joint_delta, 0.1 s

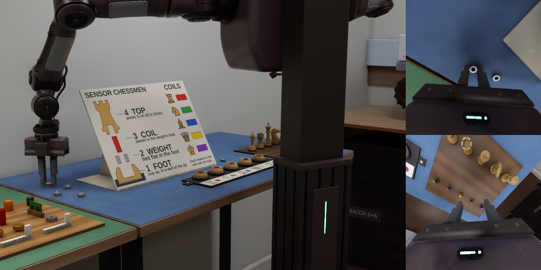R joints 101 66 -122 101 -68 0 64, 440 -359 126, 0 0 -100, 87 -49 0, 50. L joints 84 80 -126 81 -48 5 59, 356 549 12, 0 0 -100, -56 -83 0, 18. Torso joints 809. Base. Camera -1252 905 429, 87 -46 -18, -46 -89 0

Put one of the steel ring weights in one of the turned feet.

R500500500501500500500500 L515515508513479493493482 B500500500
